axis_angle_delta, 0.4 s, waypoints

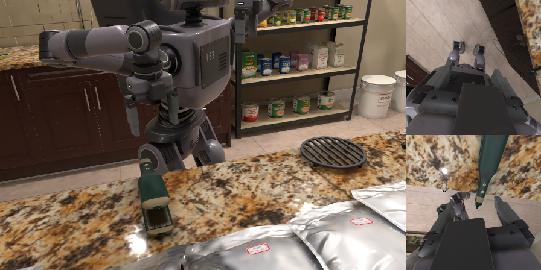R 238 -505 168, 0 1 -100, -45 -89 -1, 94. L 278 -29 293, 0 0 -100, 0 -100 0, 94. Camera 711 -1080 506, -45 77 -45, 87 49 -4

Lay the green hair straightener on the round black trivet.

right position: -0.9 -3.9 -5.9; rotation: -0.02 0.01 -1.00 14.9
left position: 0.0 0.0 0.0
